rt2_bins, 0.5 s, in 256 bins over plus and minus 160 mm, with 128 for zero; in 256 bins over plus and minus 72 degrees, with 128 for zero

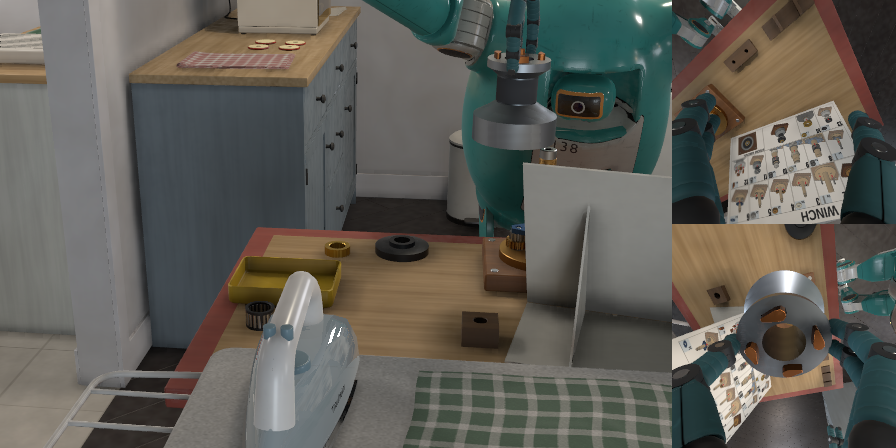R 421 -209 356, 0 0 -100, -93 36 0, 83, tips 0 -51 145, 12 49 147, -12 50 147. L 480 151 302, 0 0 -100, 75 67 0, 126, tips 0 75 145, 12 -74 147, -12 -74 147. Camera 1777 -532 610, -93 4 -35, 4 100 0

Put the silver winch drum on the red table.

0 141 74 121 128 128 128 116 128 128 128 128 128 128 128 128 128 128 128 128 128 128 128 0 128 128 128 128 128 128 128 128 128
